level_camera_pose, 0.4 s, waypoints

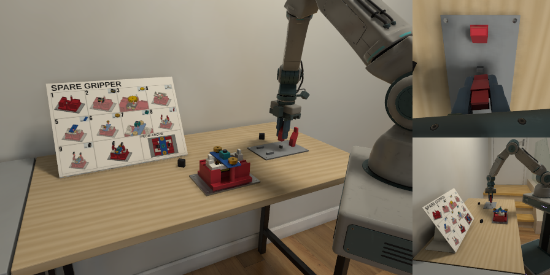R 289 352 995, -1 100 1, 51 1 -86, 19. Base. Camera 415, 0 34 94, 100 -1 0
R572588499499600501551501414019 B500500500

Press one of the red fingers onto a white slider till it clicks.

R566578492495599514588511453000
